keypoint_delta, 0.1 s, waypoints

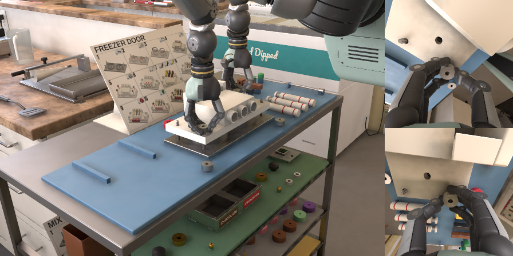R 132 474 1322, 0 100 -1, -87 1 50, 16, tips 0 -14 144, 23 5 144, 0 20 147, -23 7 144. L 14 473 1041, 0 100 0, 99 0 -15, 16, tips 0 15 144, 23 -6 143, 0 -19 147, -23 -5 144. Base. Camera 566, -2 42 91, 100 4 0

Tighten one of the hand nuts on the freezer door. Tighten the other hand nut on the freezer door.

R498504502486499507514499494t500514494i500500500m500484496r500499500 L498503501484500500515500499t500485494i500500500m500513496r500499500 B500499500
